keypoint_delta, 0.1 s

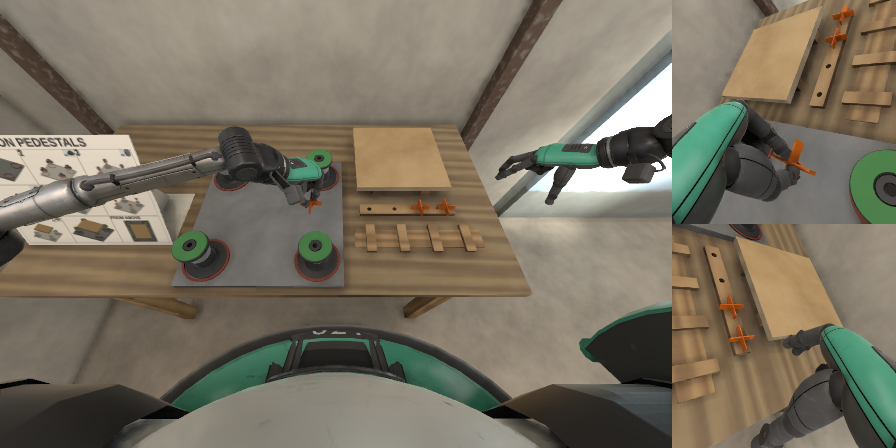R 465 421 367, 0 100 0, -71 0 71, 96, tips 15 -12 123, 24 106 124, 6 106 126, -10 40 66, -21 39 59. L -61 430 334, 0 100 0, -71 1 -71, 1, tips 15 -34 124, 16 -55 126, 7 -45 63, -10 -43 56, -22 -42 51. Base. Head 0 55. Camera 577, 0 85 52, 100 0 0

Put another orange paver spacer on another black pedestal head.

R500500500501500500501500500t500501500i500500500m500500500r500500499l500500500 L462500489502500502496500495t501489497i502511496m500500500r500500500l500500500 B500500500
